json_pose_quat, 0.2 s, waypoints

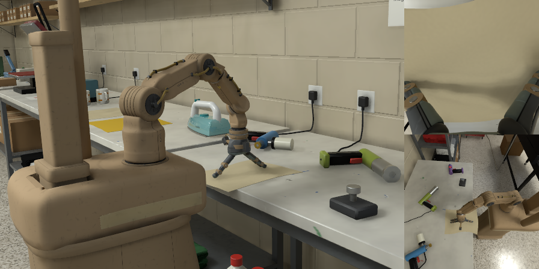R 433 106 -9, 1 0 -100, 100 0 1, 106, tips 0 -94 98, 10 94 101, -10 94 101. Camera -465 -1129 445, 51 83 -20, 85 -53 -4
{"arm": {"position": [0.433, 0.106, -0.009], "rotation": [0.002, 0.706, 0.708, 0.004], "gripper": 0.106, "thumb": [0.000, -0.094, 0.098], "index": [0.010, 0.094, 0.101], "middle": [-0.010, 0.094, 0.101]}}

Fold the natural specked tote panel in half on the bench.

{"arm": {"position": [0.432, 0.106, -0.004], "rotation": [0.004, 0.706, 0.708, 0.005], "thumb": [0.000, -0.097, 0.096]}}
